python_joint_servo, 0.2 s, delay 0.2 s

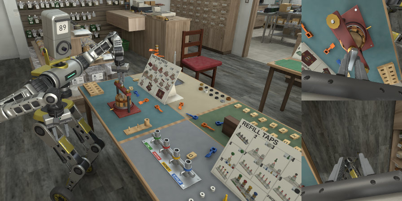R joints 127 90 -109 114 -82 107 -116, 326 -419 182, 0 0 -100, -62 -79 0, 38. L joints 131 42 -113 113 -63 91 158, 374 184 222, -1 12 -99, -100 -9 0, 16. Torso joints 345. Base. Camera 960 -1083 817, -25 84 -48, 96 29 0
right.servo_j([2.222, 1.568, -1.899, 1.998, -1.435, 1.864, -2.026])
right.gripper.move(0.038)
left.servo_j([2.286, 0.731, -1.975, 1.969, -1.100, 1.595, 2.765])
left.gripper.move(0.016)
torso.move(0.345)
base.move(0.000, 0.000, 0.000)

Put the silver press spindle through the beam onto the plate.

right.servo_j([2.221, 1.567, -1.900, 1.995, -1.436, 1.862, -2.027])
left.servo_j([2.275, 0.727, -1.979, 1.970, -1.110, 1.584, 2.769])
left.gripper.move(0.000)
